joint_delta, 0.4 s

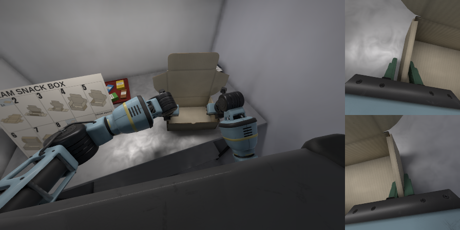R joints 37 11 -1 111 8 -100 12, 519 -308 29, 42 -6 -91, -14 -99 0, 9. L joints 85 3 -81 79 39 -81 66, 554 -60 30, 42 -6 -91, -15 -99 0, 30. Torso joints 440. Base. Head -11 53. Camera 168 -14 544, 59 -12 -80, -19 -98 0

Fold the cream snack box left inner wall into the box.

R503493488499493499505499 L497517503520499494505500 B502497495
